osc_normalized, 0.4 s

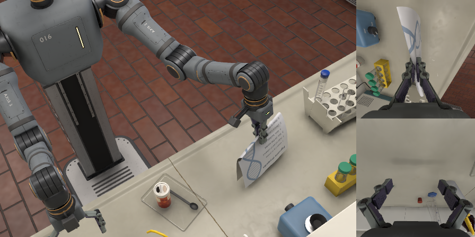R 642 -217 1016, 27 0 -96, 0 100 0, 106. L 657 362 1037, 20 4 -98, -97 -13 -21, 2. Camera 1173 -160 2029, -56 28 -78, 53 84 -8

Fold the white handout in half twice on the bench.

[0.000, 0.000, 0.000, 0.000, 0.000, 0.000, -1.00, 0.028, 0.011, -0.005, 0.020, -0.086, 0.021, 1.00]
